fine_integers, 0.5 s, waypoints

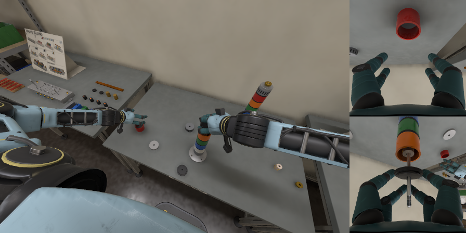R 461 42 295, 52 46 -72, -66 75 0, 49, tips 19 -30 131, 19 34 131, -19 5 131, -19 -7 131. L 478 430 111, 69 -7 -72, 9 100 0, 80, tips 18 48 131, 19 -48 131, -19 -48 131, -19 48 131. Base. Camera 123 33 712, 57 26 -78, 41 -91 0
46096,4243,29501,-8566,22463,3409,4866,1925,-3043,13092,1857,3443,13079,-1857,518,13065,-1857,-659,13061,47819,43003,11056,1102,23701,-466,7999,1806,4829,13129,1857,-4790,13149,-1857,-4789,13108,-1857,4776,13138,0,0,0

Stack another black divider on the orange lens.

46017,4248,26129,-8564,22466,3409,3350,1925,-2454,12997,1657,2459,12890,-1857,-291,12669,-1857,166,12752,47822,42992,11058,1106,23698,-459,8063,1811,4849,13127,1857,-4826,13145,-1857,-4728,13155,-1857,4801,13166,-5,-9,0
